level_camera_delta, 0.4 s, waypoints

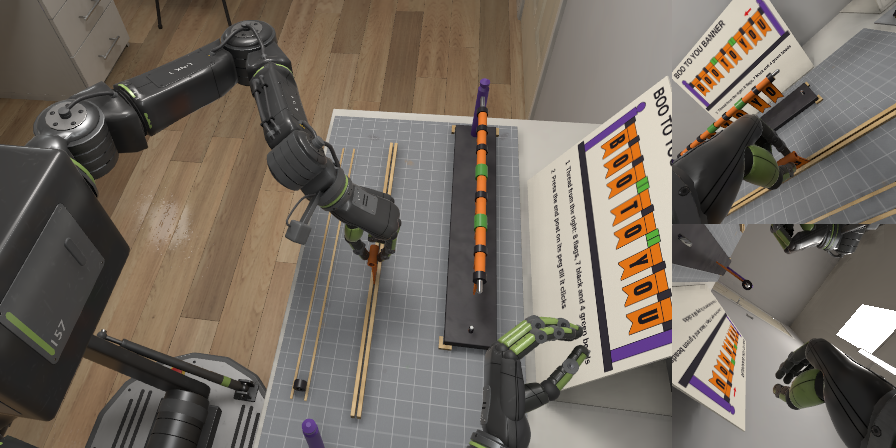R 220 606 257, 91 -12 40, -42 -27 87, 6, tips 15 36 124, 21 58 125, 4 58 125, -13 58 122, -28 60 109. L 6 757 486, 0 100 0, -99 0 16, 3, tips 15 -33 124, 16 -57 125, 6 -44 64, -10 -42 57, -21 -41 52. Base. Camera 844, -6 81 59, 100 7 0

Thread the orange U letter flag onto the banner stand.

R500500500500500500501i500499500m500500500r500500500l500500500 L508467494500500500497t501488497i502510496m500499499r500499499l500500499 B500500500
